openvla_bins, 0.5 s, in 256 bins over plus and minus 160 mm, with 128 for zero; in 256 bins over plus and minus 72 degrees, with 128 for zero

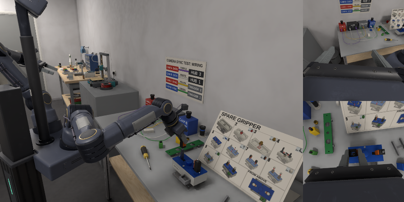R 149 182 926, 48 71 51, 49 27 -83, 24. L -677 -207 1357, 87 35 34, 22 35 -91, 110. Base. Camera 1497, 0 -95 -30

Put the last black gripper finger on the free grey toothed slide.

128 134 130 128 128 128 0 128 128 128 128 128 128 255 128 128 128
